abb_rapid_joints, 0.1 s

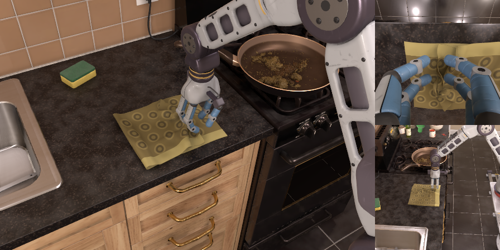R joints -6 28 104 0 48 -86, 824 58 65, 0 0 -100, -4 100 0, 22, tips 19 -19 146, 18 19 147, -18 19 147, -18 -19 147. Torso joints 403. Base. Camera 196 469 772, 62 -37 -69, -50 -87 2
MoveAbsJ [-6.2,28.0,103.8,0.0,48.1,-86.1], vmax, fine, tool0;
g_MoveTo 22.0;
Set_thumb [18.8,-19.2,146.5];
Set_index [18.4,18.8,146.8];
Set_middle [-18.4,18.9,146.9];
Set_ring [-18.4,-18.9,146.7];
Set_torso [402.6];
Set_base [0.0,0.0,0.0];

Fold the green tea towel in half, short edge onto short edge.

MoveAbsJ [-6.2,28.0,104.3,0.0,47.6,-85.8], vmax, fine, tool0;
g_MoveTo 21.6;
Set_thumb [18.7,-18.2,146.5];
Set_index [18.4,18.0,146.8];
Set_middle [-18.4,18.0,146.9];
Set_ring [-18.4,-18.1,146.8];
Set_base [0.0,-0.2,0.0];
